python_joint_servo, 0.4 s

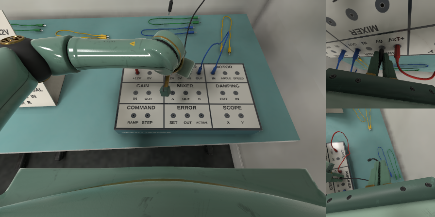R joints 113 32 -80 82 118 -74 159, 656 -68 344, 40 54 -74, 90 -7 44, 2. L joints 83 14 -89 106 65 -90 92, 518 -60 89, 49 -29 -82, 50 87 0, 11. Torso joints 220. Base. Head 0 66. Camera 178 0 499, 40 0 -91, 0 -100 0
right.servo_j([1.970, 0.557, -1.403, 1.440, 2.058, -1.290, 2.772])
right.gripper.move(0.002)
left.servo_j([1.454, 0.242, -1.550, 1.848, 1.143, -1.572, 1.601])
left.gripper.move(0.011)
torso.move(0.220)
base.move(0.000, 0.000, 0.000)
head.move(0.001, 1.154)

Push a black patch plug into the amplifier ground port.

right.servo_j([1.968, 0.556, -1.402, 1.435, 2.059, -1.290, 2.768])
right.gripper.move(0.000)
left.servo_j([1.438, 0.240, -1.557, 1.832, 1.121, -1.553, 1.590])
left.gripper.move(0.000)
